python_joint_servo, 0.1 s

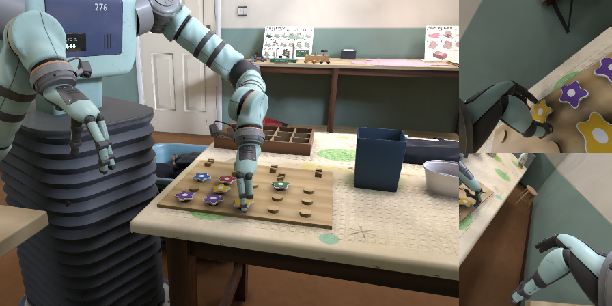R joints 23 15 -7 140 68 -148 82, 419 -197 170, 0 0 -100, 100 0 0, 81, tips 13 -10 103, 18 89 104, 3 89 105. L joints 50 39 -53 94 65 -59 23, 517 71 24, 0 0 -100, -64 77 0, 30, tips 13 -10 104, 13 -69 106, 6 -36 62. Torso joints 196. Base. Camera 936 -476 364, -61 73 -32, 77 64 0
right.servo_j([0.397, 0.269, -0.124, 2.443, 1.182, -2.590, 1.428])
right.gripper.move(0.081)
right.move_thumb(0.013, -0.010, 0.103)
right.move_index(0.018, 0.089, 0.104)
right.move_middle(0.003, 0.089, 0.105)
left.servo_j([0.866, 0.679, -0.930, 1.642, 1.138, -1.037, 0.396])
left.gripper.move(0.030)
left.move_thumb(0.013, -0.010, 0.104)
left.move_index(0.013, -0.069, 0.106)
left.move_middle(0.006, -0.036, 0.062)
torso.move(0.196)
base.move(0.000, 0.000, 0.000)

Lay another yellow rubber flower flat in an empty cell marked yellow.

left.servo_j([0.866, 0.681, -0.929, 1.650, 1.137, -1.042, 0.403])
left.move_thumb(0.013, -0.009, 0.104)
left.move_middle(0.006, -0.036, 0.063)
